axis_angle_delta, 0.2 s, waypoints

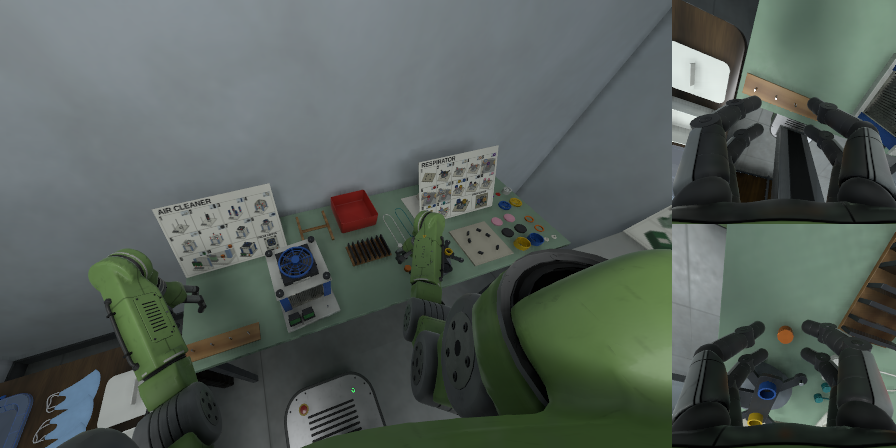R 443 -430 69, -1 1 -100, 93 36 0, 40, tips 18 -28 147, 18 28 147, -18 28 147, -18 -28 147. L 438 321 210, 0 0 -100, 37 -93 0, 51, tips 18 33 147, 18 -33 147, -18 -33 147, -18 33 146. Base. Head -17 52. Camera 106 -24 888, 59 -18 -79, -30 -95 0

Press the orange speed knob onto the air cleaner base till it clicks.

right position: 0.1 -0.1 -1.4; rotation: -0.69 -0.43 -0.58 0.7; gripper: 4.0; thumb: 0.0 0.0 0.0; index: 0.0 0.0 0.0; middle: 0.0 0.0 0.0; ring: 0.0 0.0 0.0
left position: 0.0 0.0 0.0; gripper: 5.1; thumb: 0.0 0.0 0.0; index: 0.0 0.0 0.0; middle: 0.0 0.0 0.0; ring: 0.0 0.0 0.0
base: 0.0 0.0 0.0
